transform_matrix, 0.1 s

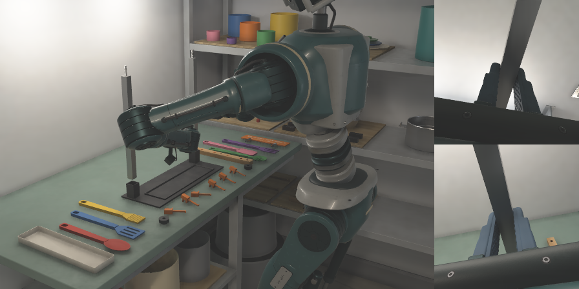R 543 -168 233, 100 0 0, 0 -100 1, 19. L 533 178 233, 100 3 1, -3 100 0, 19. Base. Camera -462 1265 694, 50 -80 -33, -84 -54 0
right matrix: 0.002 0.004 1.000 0.543 0.012 -1.000 0.004 -0.168 1.000 0.012 -0.002 0.233; gripper: 0.019
left matrix: 0.013 -0.029 0.999 0.533 -0.003 1.000 0.029 0.178 -1.000 -0.003 0.013 0.233; gripper: 0.019
base: 0.000 0.000 0.000

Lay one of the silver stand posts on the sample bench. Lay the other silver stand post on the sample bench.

right matrix: 0.084 0.005 0.996 0.542 0.019 -1.000 0.003 -0.172 0.996 0.018 -0.084 0.236; gripper: 0.000
left matrix: -0.079 -0.020 0.997 0.527 0.004 1.000 0.021 0.181 -0.997 0.006 -0.079 0.236; gripper: 0.000
